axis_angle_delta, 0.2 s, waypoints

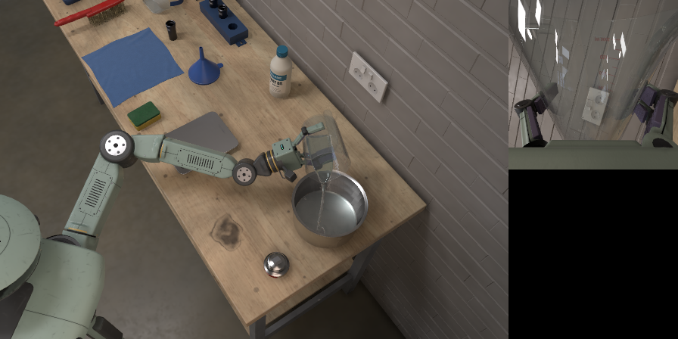R 682 -616 1122, 40 -86 33, -1 -36 -93, 111. Camera -87 -581 2198, 51 11 -86, 21 -98 -1

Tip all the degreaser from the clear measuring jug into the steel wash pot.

position: -0.2 -0.1 0.2; rotation: 0.42 -0.91 0.02 1.5; gripper: 9.7
